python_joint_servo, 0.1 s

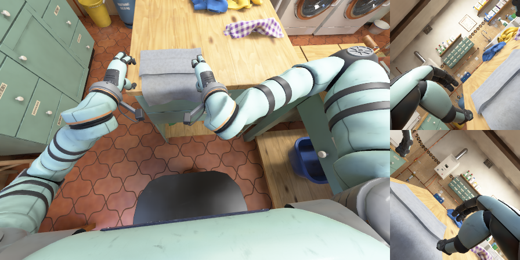R joints 86 48 -82 140 43 -127 143, 485 -50 899, 63 9 -77, 76 10 64, 50, tips 13 8 104, 17 71 105, 3 70 105. L joints 34 41 -26 143 20 -92 77, 505 146 905, 65 -9 -76, -75 10 -65, 50, tips 12 -8 104, 18 -71 105, 3 -70 105. Torso joints 141. Base. Head -6 54. Camera 188 -6 1222, 35 -6 -94, -10 -99 3
right.servo_j([1.503, 0.839, -1.434, 2.443, 0.742, -2.223, 2.504])
right.gripper.move(0.050)
right.move_thumb(0.013, 0.008, 0.104)
right.move_index(0.017, 0.071, 0.105)
right.move_middle(0.003, 0.070, 0.105)
left.servo_j([0.592, 0.712, -0.459, 2.501, 0.355, -1.601, 1.341])
left.gripper.move(0.050)
left.move_thumb(0.012, -0.008, 0.104)
left.move_index(0.018, -0.071, 0.105)
left.move_middle(0.003, -0.070, 0.105)
torso.move(0.141)
base.move(0.000, 0.000, 0.000)
head.move(-0.100, 0.949)

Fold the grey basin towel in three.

right.servo_j([1.512, 0.845, -1.443, 2.426, 0.729, -2.188, 2.495])
left.servo_j([0.600, 0.713, -0.461, 2.480, 0.356, -1.586, 1.339])
left.move_thumb(0.013, -0.009, 0.104)
left.move_middle(0.003, -0.071, 0.105)
base.move(-0.008, 0.000, 0.000)
